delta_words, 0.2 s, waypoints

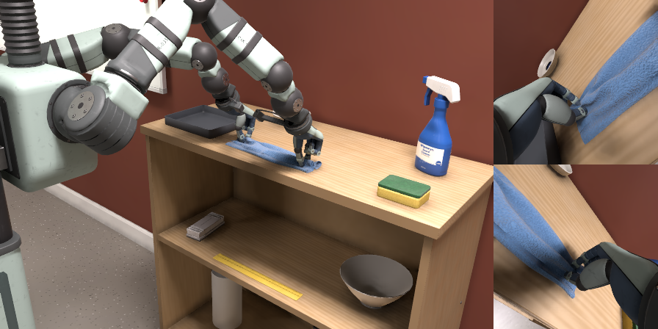R 146 469 1111, -1 100 0, 70 1 72, 0, tips 14 32 103, 15 46 104, 6 38 53, -8 36 47. L -2 468 1272, -1 100 -1, -70 -2 -72, 0, tips 14 -32 103, 14 -45 104, 6 -38 53, -8 -36 47. Camera 1361, 0 39 92, 100 -1 0

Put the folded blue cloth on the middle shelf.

R left 8 up 25 tipaway 0t500512496i501489495m500500500r500499500 L left 15 up 25 near 7 tipaway 0 open 1t501487495i502511495m500500500r500501501
